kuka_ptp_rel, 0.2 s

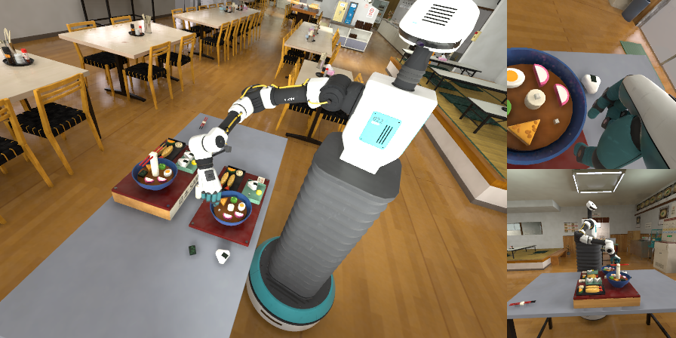R joints -15 66 99 98 -59 -64, 346 -426 893, 0 1 -100, 51 86 1, 22, tips 15 21 124, 15 72 125, 7 44 75, -10 40 66, -21 39 60. Torso joints 439. Base. Camera 866 -73 1602, -71 -29 -64, -50 85 17

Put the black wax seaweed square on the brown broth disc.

PTP_REL {A1 -0.50, A2 0.50, A3 0.07, A4 0.62, A5 0.57, A6 -0.31}
GRIP(21.7)
SET_base({forward 11.1, left 2.5, turn_left -0.07})
